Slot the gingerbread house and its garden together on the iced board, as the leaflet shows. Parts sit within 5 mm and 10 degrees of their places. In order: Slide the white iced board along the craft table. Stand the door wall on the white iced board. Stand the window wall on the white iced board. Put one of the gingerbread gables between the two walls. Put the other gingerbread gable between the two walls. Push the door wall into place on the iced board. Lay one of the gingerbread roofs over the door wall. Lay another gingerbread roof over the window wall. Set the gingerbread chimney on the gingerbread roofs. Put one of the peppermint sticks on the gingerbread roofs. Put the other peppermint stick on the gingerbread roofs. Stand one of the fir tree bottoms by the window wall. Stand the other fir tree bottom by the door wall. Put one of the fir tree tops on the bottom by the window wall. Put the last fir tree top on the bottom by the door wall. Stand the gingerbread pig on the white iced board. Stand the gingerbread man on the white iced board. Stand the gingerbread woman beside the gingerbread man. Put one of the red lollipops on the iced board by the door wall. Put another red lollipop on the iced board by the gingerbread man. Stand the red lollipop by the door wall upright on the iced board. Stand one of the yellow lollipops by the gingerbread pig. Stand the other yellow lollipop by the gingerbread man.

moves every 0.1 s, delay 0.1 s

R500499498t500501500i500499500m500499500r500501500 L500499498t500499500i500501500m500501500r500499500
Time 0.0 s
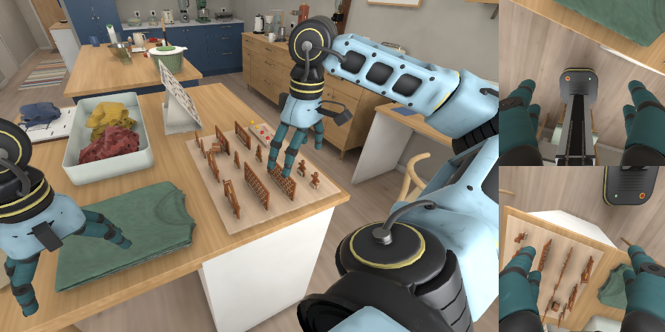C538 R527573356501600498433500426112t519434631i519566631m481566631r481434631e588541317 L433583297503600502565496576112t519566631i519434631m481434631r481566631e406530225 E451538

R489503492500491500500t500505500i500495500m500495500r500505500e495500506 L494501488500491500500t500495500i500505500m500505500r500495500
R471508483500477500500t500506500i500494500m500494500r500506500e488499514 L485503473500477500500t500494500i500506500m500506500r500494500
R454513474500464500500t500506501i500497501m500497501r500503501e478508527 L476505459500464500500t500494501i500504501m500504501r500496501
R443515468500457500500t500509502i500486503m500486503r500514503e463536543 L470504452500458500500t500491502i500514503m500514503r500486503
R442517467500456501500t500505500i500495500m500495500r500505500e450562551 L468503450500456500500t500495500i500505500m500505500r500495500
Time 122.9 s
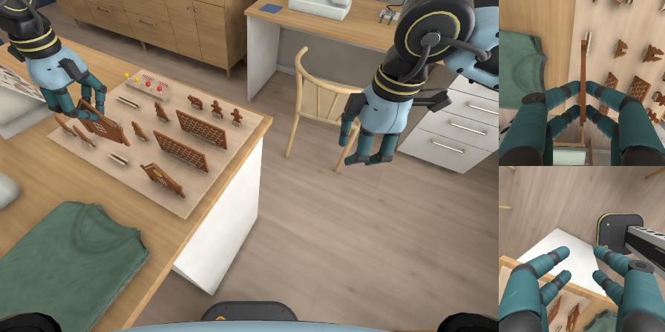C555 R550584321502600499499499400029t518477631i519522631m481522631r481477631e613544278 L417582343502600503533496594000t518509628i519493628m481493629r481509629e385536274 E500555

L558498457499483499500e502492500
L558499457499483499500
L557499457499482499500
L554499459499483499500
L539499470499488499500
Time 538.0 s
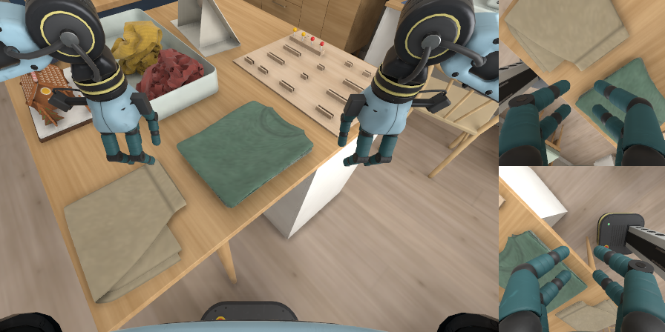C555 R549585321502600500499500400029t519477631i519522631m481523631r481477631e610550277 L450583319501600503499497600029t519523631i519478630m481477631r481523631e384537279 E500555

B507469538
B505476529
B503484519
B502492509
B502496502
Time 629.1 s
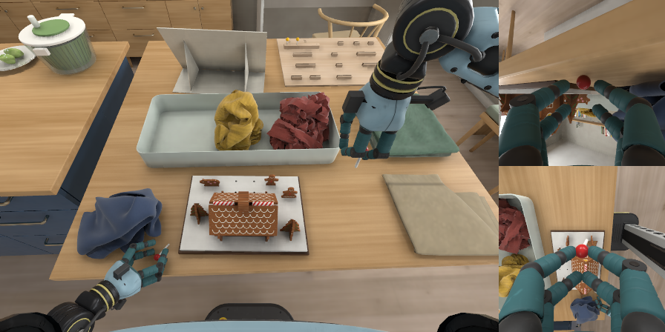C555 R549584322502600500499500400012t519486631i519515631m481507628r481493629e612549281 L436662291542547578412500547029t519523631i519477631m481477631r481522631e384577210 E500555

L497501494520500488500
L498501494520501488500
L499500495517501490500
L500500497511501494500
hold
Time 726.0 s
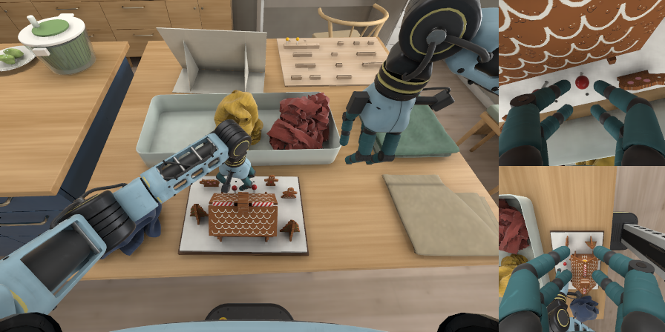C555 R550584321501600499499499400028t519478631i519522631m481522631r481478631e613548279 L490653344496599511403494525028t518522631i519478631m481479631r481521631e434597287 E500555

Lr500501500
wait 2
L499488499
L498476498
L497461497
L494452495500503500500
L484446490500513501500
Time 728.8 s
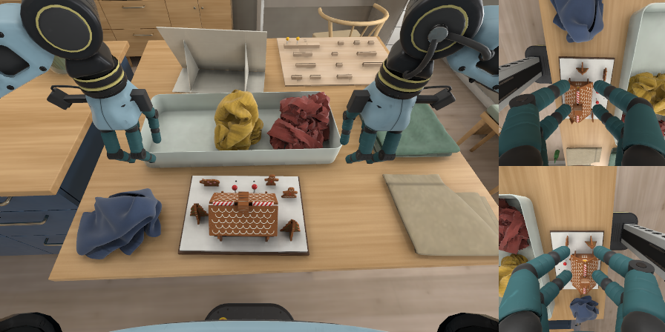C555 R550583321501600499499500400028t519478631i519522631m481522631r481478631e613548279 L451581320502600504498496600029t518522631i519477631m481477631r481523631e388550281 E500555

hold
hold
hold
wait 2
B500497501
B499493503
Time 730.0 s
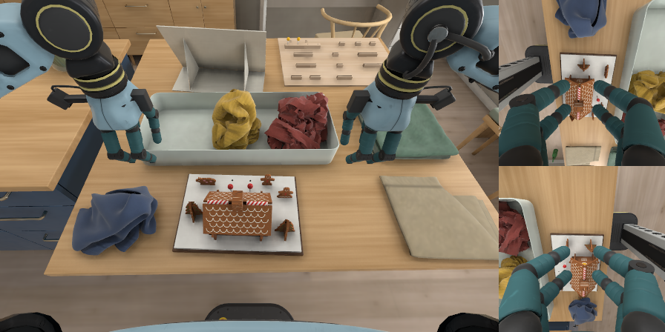C555 R550583321502600499499499400028t519478631i519522631m481522631r481478631e612548278 L451581319502600504498497600029t518522631i519477631m481477631r481523631e387550281 E500555

B497473512
B497470514
B497467516
B497464517
B496461518
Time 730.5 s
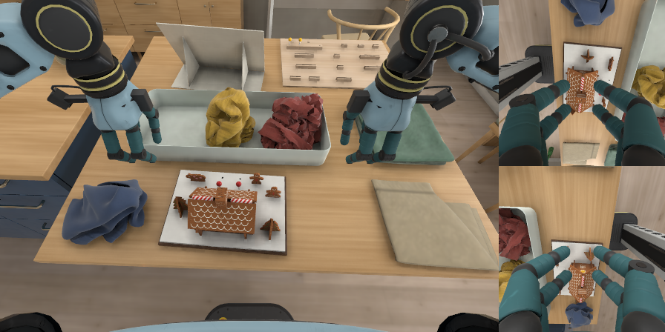C555 R550583321502600499499499400028t519478631i519522631m481522631r481478631e612548279 L451581319502600504498496600029t518522631i519477631m481477631r481523631e387550282 E500555

B496458520
B496455521
B496452522
B496450523
B496448525
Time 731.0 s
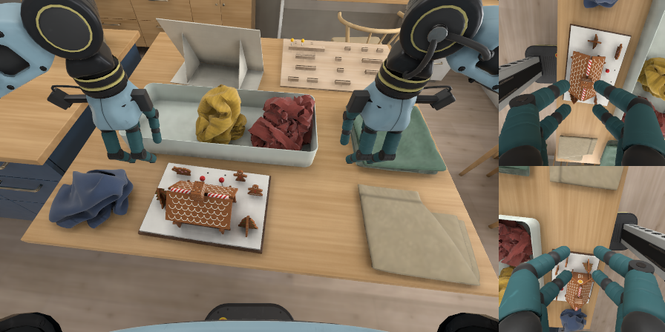C555 R550583321502600499499499400028t519478631i519522631m481522631r481478631e611548278 L451581319502600504498496600029t518522631i519477631m481477631r481523631e386550282 E500555

B495445526
B495443527
B495441528
B495439528
B495437529
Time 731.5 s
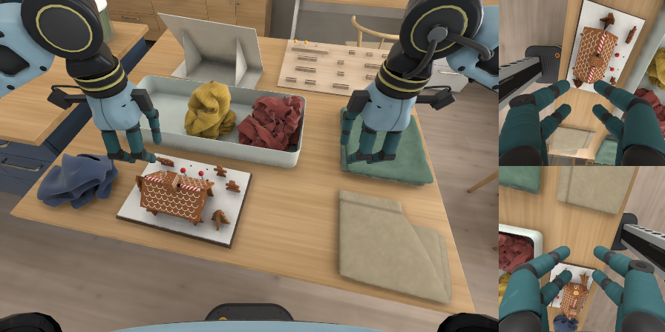C555 R550583321502600499499499400028t519478631i519522631m481522631r481478631e610548278 L451581319502600504498496600029t518522631i519477631m481477631r481523631e386550283 E500555

B495435530
B495434531
B495432532
B495431532
B494430533
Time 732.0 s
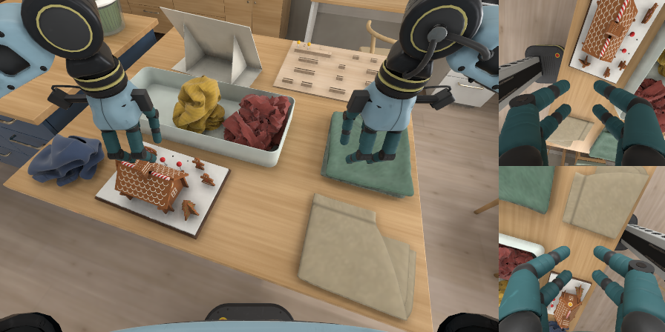C555 R550583322502600499499499400028t519478631i519522631m481522631r481478631e610548278 L451581320502600504498496600029t518522631i519477631m481477631r481523631e385550283 E500555

B494430533
B495429533
B495428533
B494428534
B494428534
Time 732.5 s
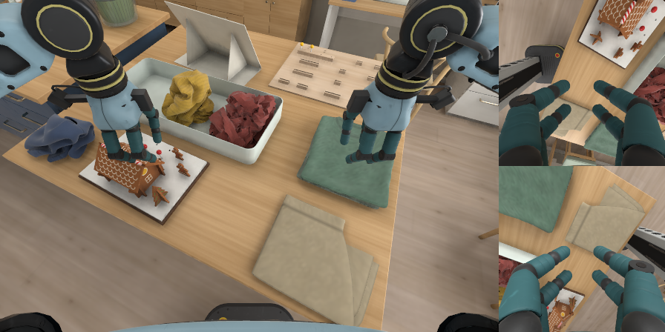C555 R550583322501600499499499400028t519478631i519522631m481522631r481478631e610548278 L451581320502600504498496600029t518522631i519477631m481477631r481523631e385550283 E500555

B495427534
B495427534
B494428534
B494429533
B495429533
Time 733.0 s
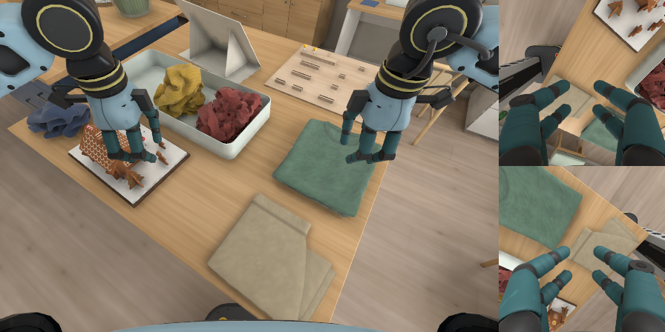C555 R550583322501600499499499400028t519478631i519522631m481522631r481478631e609548278 L451581320502600504498496600029t518522631i519477631m481477631r481523631e385550283 E500555

B495430533
B495431533
B495432532
B495433531
B494435530
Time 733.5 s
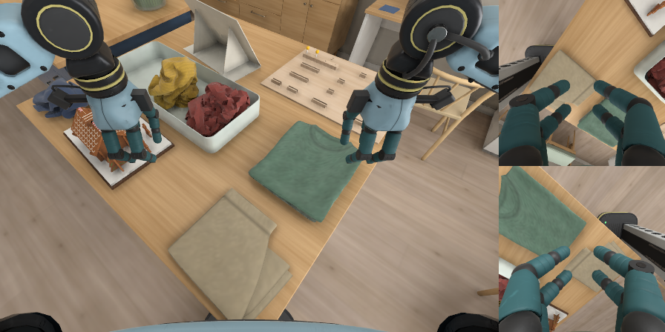C555 R550583322501600499499499400028t519478631i519522631m481522631r481478631e610548278 L451581320502600504498496600029t518522631i519477631m481477631r481523631e385550283 E500555

B494436530
B495438529
B495440528
B495442527
B496444526
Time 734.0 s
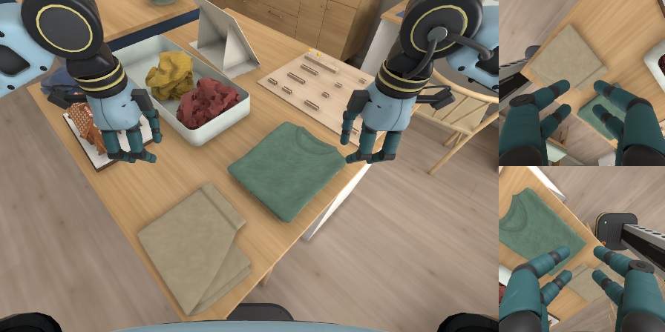C555 R550583322501600499499499400028t519478631i519522631m481522631r481478631e610548278 L451581320502600504498496600029t518522631i519477631m481477631r481523631e385550283 E500555

B496446525
B496449524
B496451523
B496454522
B496457521
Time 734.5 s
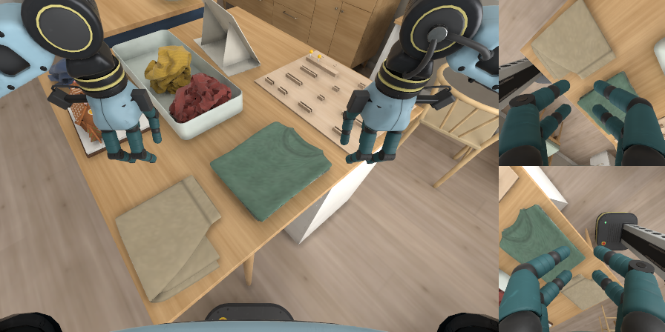C555 R550583321501600499499499400028t519478631i519522631m481522631r481478631e610548278 L451581319502600504498496600029t518522631i519477631m481477631r481523631e386550282 E500555

B496460519
B496462517
B497465516
B497468515
B497472513
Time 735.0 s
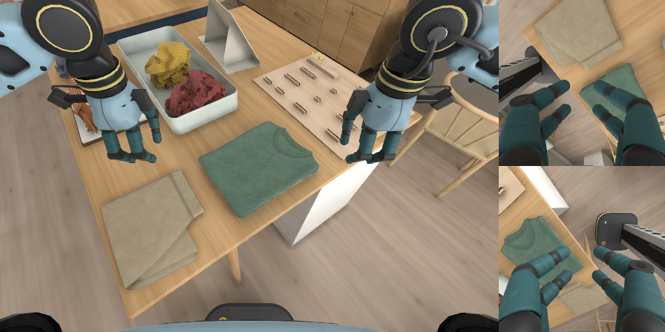C555 R550583322501600499499499400028t519478631i519522631m481522631r481478631e611548279 L451581320502600504498496600029t518522631i519477631m481477631r481523631e386550282 E500555

B498475512
B498479510
B498482509
B498485507
B499488505
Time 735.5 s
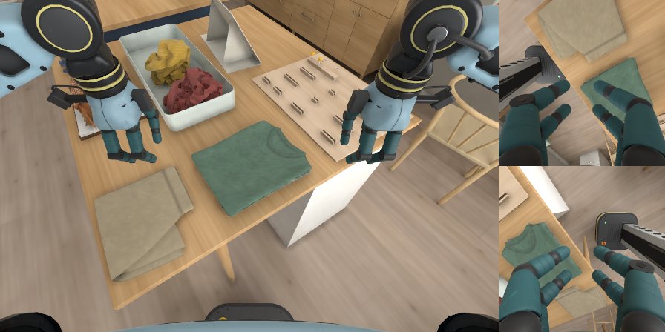C555 R550583321501600499499499400028t519478631i519522631m481522631r481478631e612548279 L451581319502600504498496600029t518522631i519477631m481477631r481523631e387550281 E500555

B499492504
L499500499 B500495502
B500497501
B500496502
B500491506
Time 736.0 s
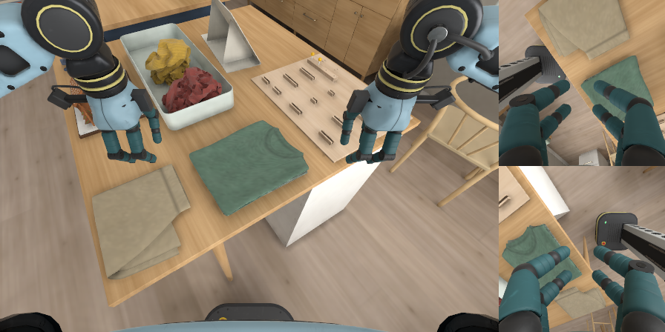C555 R550583321501600499499499400028t519478631i519522631m481522631r481478631e613548279 L451581319502600504498496600029t518522631i519477631m481477631r481523631e388550281 E500555

B501484509
B501477512
B502472515
B502466519
B502461522
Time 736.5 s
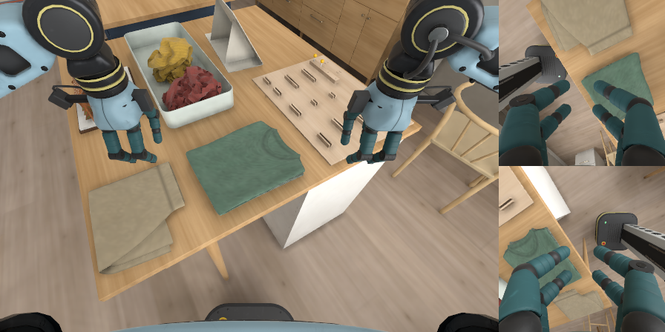C555 R550583322501600499499499400028t519478631i519522631m481522631r481478631e612548278 L452581320502600504498496600029t518522631i519477631m481477631r481523631e387550282 E500555

B503456525
B504452527
B504448529
B504444531
B504440533
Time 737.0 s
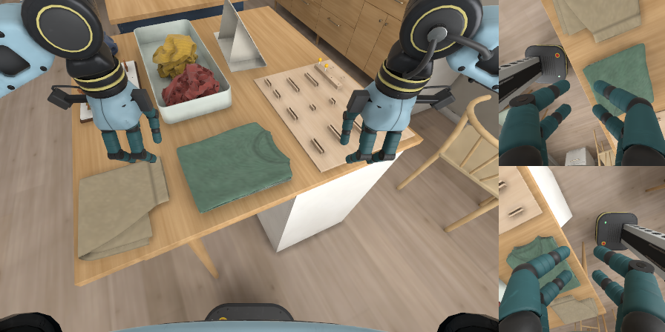C555 R550583322502600499499499400028t519478631i519522631m481522631r481478631e611548278 L451581320502600504498496600029t518522631i519477631m481477631r481523631e386550282 E500555

B504437535
B505435536
B505433537
B505432537
B505432538
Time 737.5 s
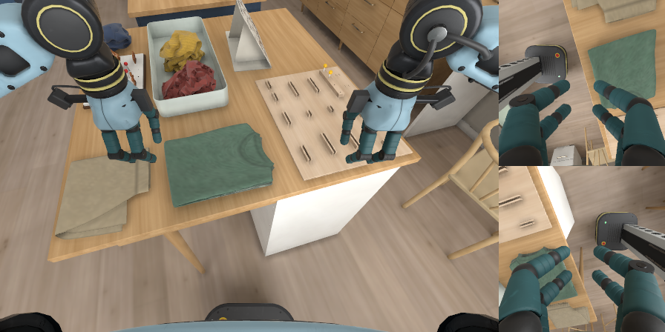C555 R550583322501600499499499400028t519478631i519522631m481522631r481478631e610548278 L451581320502600504498496600029t518522631i519477631m481477631r481523631e385550283 E500555

B505431538
B505431538
B506432538
B506434537
B505436536
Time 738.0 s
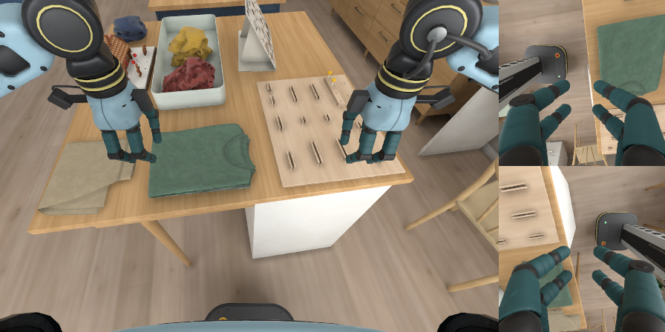C555 R550583322501600499499499400028t519478631i519522631m481522631r481478631e610548278 L451581320502600504498496600029t518522631i519477631m481477631r481523631e385550283 E500555

B504438534
B504441532
B504445531
B503449529
B503453526
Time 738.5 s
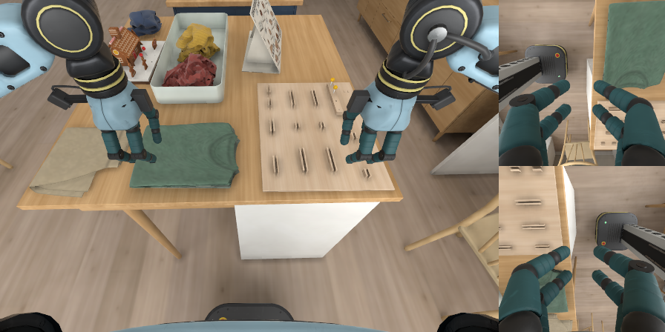C555 R550583322501600499499499400028t519478631i519522631m481522631r481478631e610548278 L451581320502600504498496600029t518522631i519477631m481477631r481523631e385550282 E500555

B503457523
B503462521
B502468518
B501474515
B501479512
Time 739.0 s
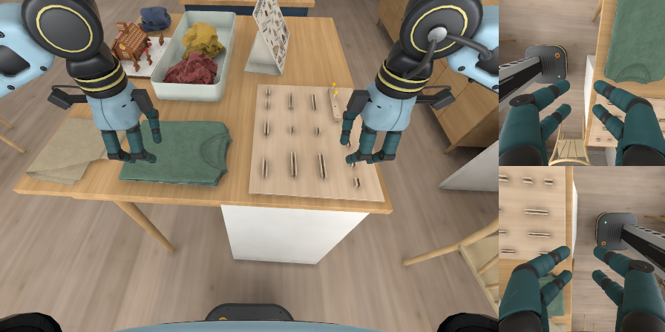C555 R550583321501600499499499400028t519478631i519522631m481522631r481478631e611548278 L451581319502600504498497600029t518522631i519477631m481477631r481523631e386550281 E500555

B501485508
B500491505
hold
hold
hold
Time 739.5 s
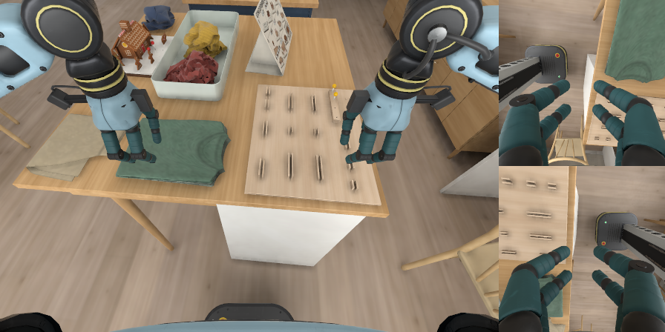C555 R550583321501600499499499400028t519478631i519522631m481522631r481478631e612548279 L451581319502600504498496600029t518522631i519477631m481477631r481523631e387550281 E500555

hold
hold
hold
hold
B500496502
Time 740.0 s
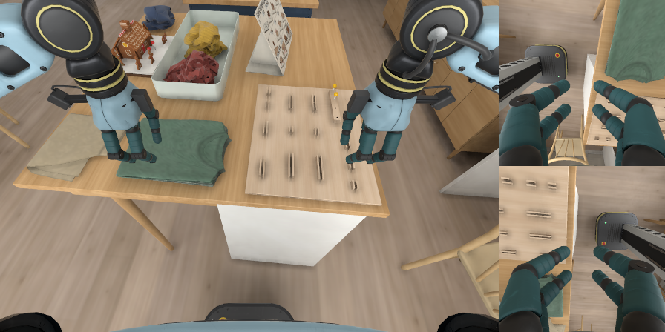C555 R550583321501600499499499400028t519478631i519522631m481522631r481478631e613548279 L451581319502600504498496600029t518522631i519477631m481477631r481523631e388550281 E500555

B500491505
B501485509
B501479512
B501473515
B501468518
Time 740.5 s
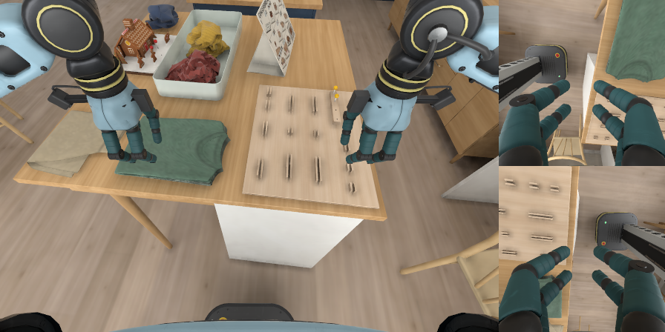C555 R550583321502600499499499400028t519478631i519522631m481522631r481478631e613548278 L452581319502600504498497600029t518522631i519477631m481477631r481523631e388550281 E500555

B501463521
B502458524
B502453527
B502449530
B503445532
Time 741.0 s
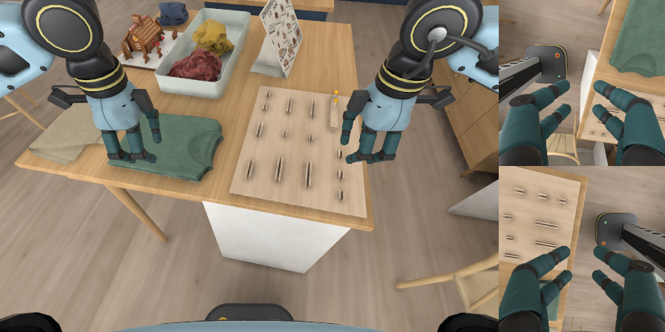C555 R550583321502600499499499400028t519478631i519522631m481522631r481478631e611548278 L451581320502600504498496600029t518522631i519477631m481477631r481523631e387550282 E500555

B503442533
B503439535
B503436536
B504434538
B504433539
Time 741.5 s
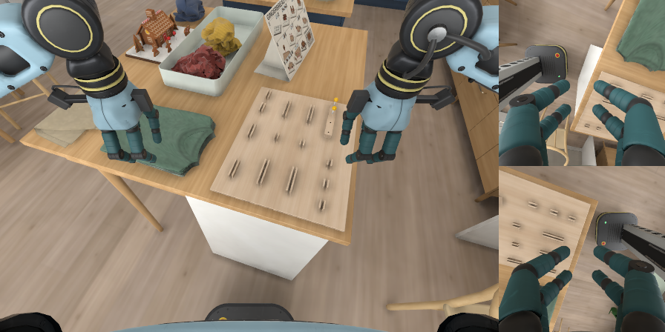C555 R550583322502600499499499400028t519478631i519522631m481522631r481478631e610548278 L451581320502600504498496600029t518522631i519477631m481477631r481523631e386550283 E500555

B504432540
B504430540
B504430540
B504431539
B504432539
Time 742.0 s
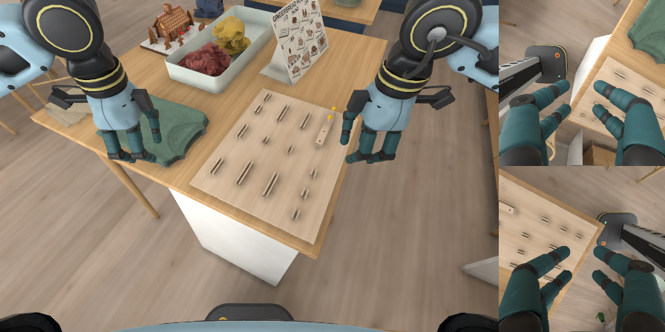C555 R550583322501600499499499400028t519478631i519522631m481522631r481478631e610548278 L451581320502600504498496600029t518522631i519477631m481477631r481523631e385550283 E500555

B504433539
B504435538
B503437536
B503440534
B503443533
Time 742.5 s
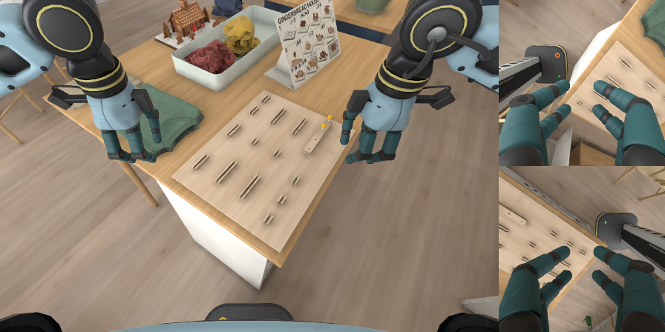C555 R550583322501600499499499400028t519478631i519522631m481522631r481478631e610548278 L451581320502600504498496600029t518522631i519477631m481477631r481523631e385550282 E500555

B503447531
B502450528
B502455525
B501460523
B501465521
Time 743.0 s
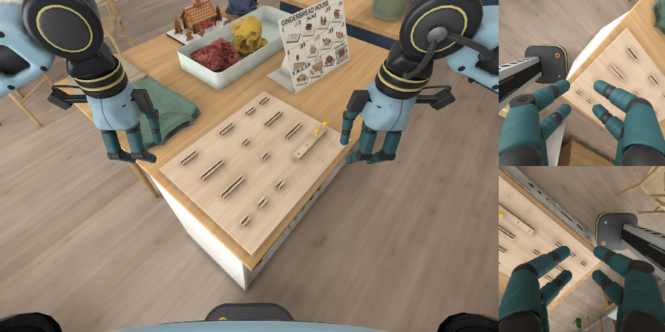C555 R550583321501600499499499400028t519478631i519522631m481522631r481478631e610548278 L451581319502600504498496600029t518522631i519477631m481477631r481523631e386550282 E500555

B501470518
B501475514
B501481510
B501487507
B500493504
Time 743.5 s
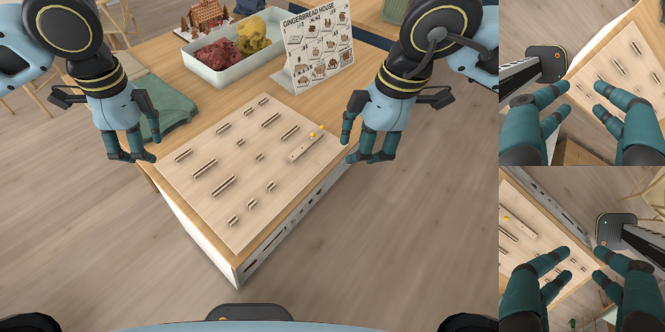C555 R550583321501600499499499400028t519478631i519522631m481522631r481478631e611548279 L451581319502600504498496600029t518522631i519477631m481477631r481523631e387550281 E500555

hold
hold
hold
hold
hold
